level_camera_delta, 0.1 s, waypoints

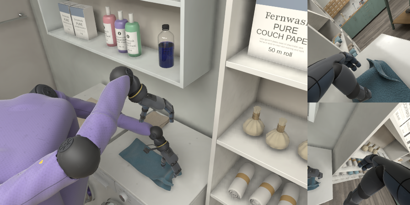R -19 552 701, 0 100 0, 100 0 4, 83, tips 17 -11 104, 26 92 107, 7 92 107. L 29 1004 859, 0 100 -2, -74 1 67, 62, tips 17 -1 105, 26 -79 107, 7 -79 107. Camera 1062, -3 57 82, 100 5 0

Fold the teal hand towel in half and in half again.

R500500500500500500500 L499482500500500500499t500501500i500499500m500500500
